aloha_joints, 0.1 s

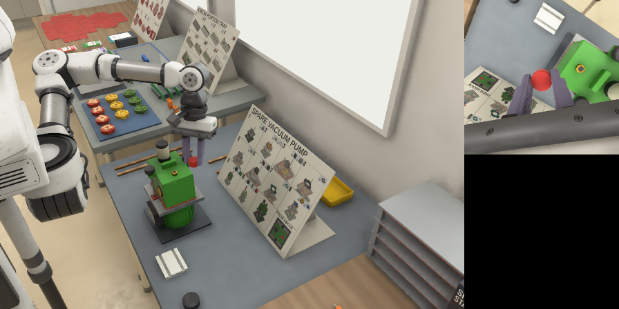R joints -82 109 82 121 55 89 -84, 579 83 288, -18 -18 -97, -70 72 0, 27. Torso joints 690. Base. Camera 279 -741 953, 36 71 -60, 88 -47 -3
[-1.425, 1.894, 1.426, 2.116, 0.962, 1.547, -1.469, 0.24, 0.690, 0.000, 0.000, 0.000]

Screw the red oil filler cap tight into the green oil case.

[-1.536, 1.904, 1.416, 2.155, 0.950, 1.512, -1.557, 0.00, 0.690, 0.000, 0.000, 0.000]
